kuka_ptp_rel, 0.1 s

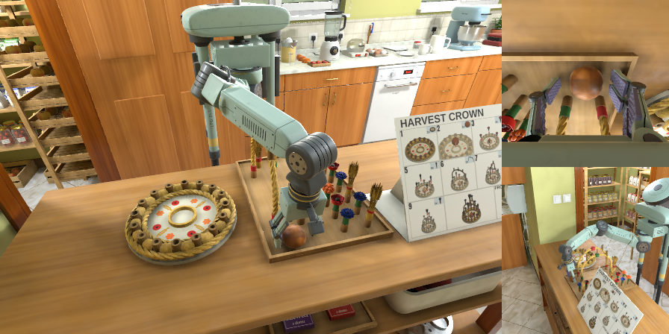R joints 31 114 -115 66 -53 88 26, 821 -12 34, -17 0 -99, -1 -100 0, 82. Torso joints 615. Base. Camera 1245 -202 522, -82 17 -54, 23 97 -4

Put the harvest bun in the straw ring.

PTP_REL {A1 0.03, A2 0.01, A3 -0.01, A4 0.06, A5 0.01, A6 -0.05, A7 0.01}
GRIP(52.1)
